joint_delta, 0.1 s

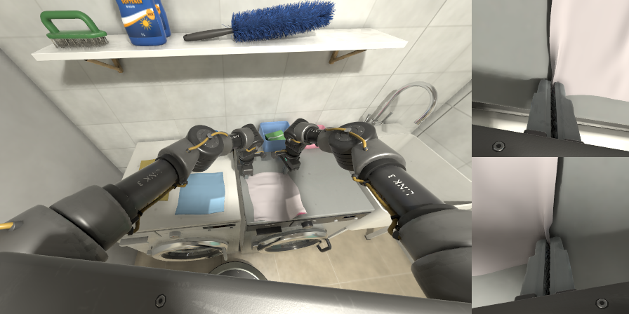R joints 79 6 -127 41 -56 22 22, 630 -211 314, -5 1 -100, 92 39 -4, 3. L joints 75 -16 -124 32 -61 19 68, 583 -7 314, -4 -4 -100, -98 -18 4, 3. Torso joints 865. Base. Head 5 50. Camera 126 7 1007, 64 6 -76, 9 -100 0

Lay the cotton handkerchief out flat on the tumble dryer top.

R501499498496500504498501 L502500500499499502499501
